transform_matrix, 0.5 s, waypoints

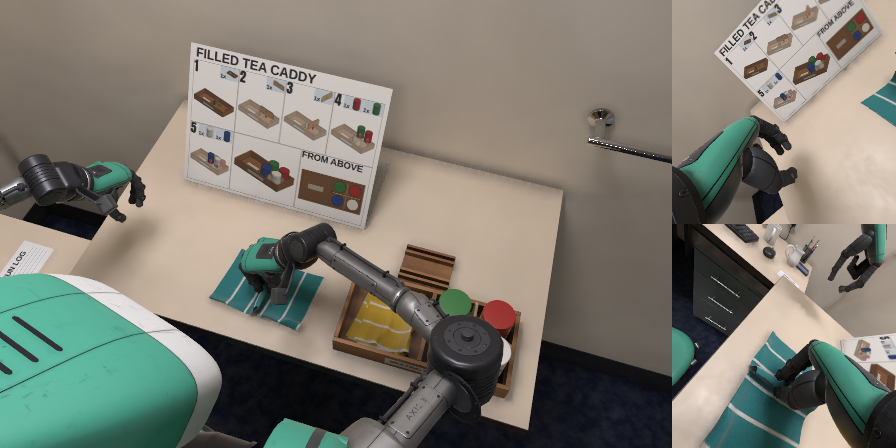R 464 26 22, 0 0 -100, 7 100 0, 0, tips 14 36 125, 24 49 125, 6 49 126, -10 43 56, -22 42 51. L 495 303 129, 0 0 -100, -99 17 -1, 26, tips 15 -26 125, 23 -68 126, 6 -68 125, -10 -40 66, -22 -39 60. Base. Camera -45 -283 1072, 54 17 -82, 30 -95 0
right matrix: -0.998 0.067 0.003 0.464 0.067 0.998 0.000 0.026 -0.003 0.000 -1.000 0.022; gripper: 0.000; thumb: 0.014 0.036 0.125; index: 0.024 0.049 0.125; middle: 0.006 0.049 0.126; ring: -0.010 0.043 0.056; little: -0.022 0.042 0.051
left matrix: -0.168 -0.986 0.005 0.495 -0.986 0.168 -0.004 0.303 0.003 -0.005 -1.000 0.129; gripper: 0.026; thumb: 0.015 -0.026 0.125; index: 0.023 -0.068 0.126; middle: 0.006 -0.068 0.125; ring: -0.010 -0.040 0.066; little: -0.022 -0.039 0.060
base: 0.000 0.000 0.000

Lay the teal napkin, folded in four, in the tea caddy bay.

right matrix: -0.998 0.067 0.000 0.464 0.067 0.998 -0.001 0.026 0.000 -0.001 -1.000 0.077; thumb: 0.016 0.050 0.121; index: 0.022 0.043 0.123; middle: 0.006 0.042 0.123
left matrix: -0.168 -0.986 0.005 0.494 -0.986 0.168 -0.004 0.303 0.003 -0.006 -1.000 0.129; little: -0.021 -0.039 0.060
